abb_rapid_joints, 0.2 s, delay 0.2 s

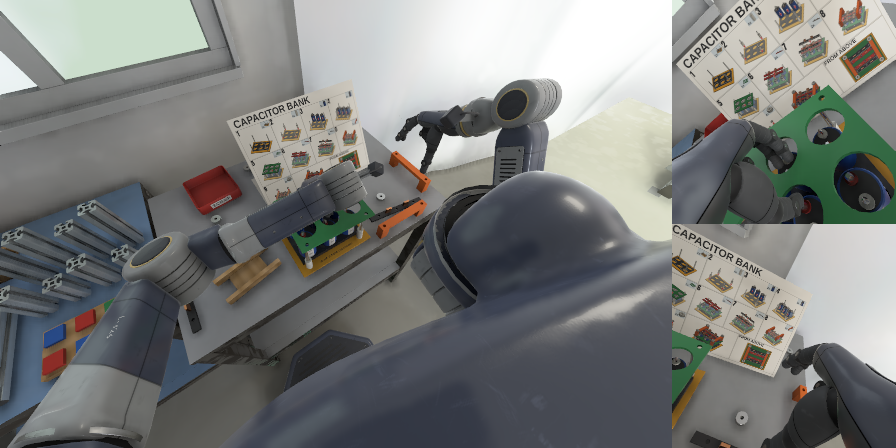R joints 97 50 -42 113 69 -96 2, 365 -451 253, 17 15 -97, 97 -19 14, 96, tips 15 -9 124, 24 103 125, 6 102 125, -10 40 66, -21 39 59. L joints -26 70 -74 72 27 -97 88, 420 -215 137, 3 -2 -100, -100 2 -3, 36, tips 15 -22 124, 24 -73 126, 7 -73 125, -10 -40 66, -21 -38 58. Torso joints 629. Base. Head -33 57. Camera 91 -41 627, 45 -30 -84, -55 -83 0
T_ROB_R: MoveAbsJ [96.9,50.3,-41.8,113.1,68.9,-96.4,1.9], vmax, fine, tool0;
T_ROB_R: g_MoveTo 96.0;
T_ROB_R: Set_thumb [15.1,-8.8,124.1];
T_ROB_R: Set_index [23.5,102.5,125.2];
T_ROB_R: Set_middle [6.2,102.4,125.4];
T_ROB_R: Set_ring [-10.2,39.9,65.9];
T_ROB_R: Set_little [-21.3,39.2,59.2];
T_ROB_L: MoveAbsJ [-26.4,70.0,-74.2,72.3,27.0,-97.2,88.0], vmax, fine, tool0;
T_ROB_L: g_MoveTo 36.2;
T_ROB_L: Set_thumb [15.4,-21.6,124.3];
T_ROB_L: Set_index [23.9,-72.7,125.9];
T_ROB_L: Set_middle [6.7,-72.8,125.5];
T_ROB_L: Set_ring [-9.7,-40.1,65.6];
T_ROB_L: Set_little [-21.1,-38.0,57.9];
Set_torso [629.2];
Set_base [0.0,0.0,0.0];
Set_head [-33.4,57.2];

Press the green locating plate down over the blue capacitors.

T_ROB_R: MoveAbsJ [92.0,42.0,-47.0,110.3,67.7,-94.8,3.4], vmax, fine, tool0;
T_ROB_R: Set_thumb [15.2,-8.2,124.4];
T_ROB_R: Set_index [23.7,102.1,125.1];
T_ROB_R: Set_middle [6.2,102.6,125.4];
T_ROB_R: Set_ring [-10.3,39.8,65.9];
T_ROB_R: Set_little [-21.7,39.5,59.1];
T_ROB_L: MoveAbsJ [-21.4,70.3,-71.2,80.3,27.8,-100.1,88.4], vmax, fine, tool0;
T_ROB_L: g_MoveTo 36.8;
T_ROB_L: Set_thumb [15.6,-21.7,124.3];
T_ROB_L: Set_index [23.5,-73.1,125.9];
T_ROB_L: Set_middle [6.7,-72.9,125.5];
T_ROB_L: Set_ring [-9.8,-40.0,65.7];
T_ROB_L: Set_little [-21.0,-39.0,58.8];
Set_base [0.0,-0.1,0.0];
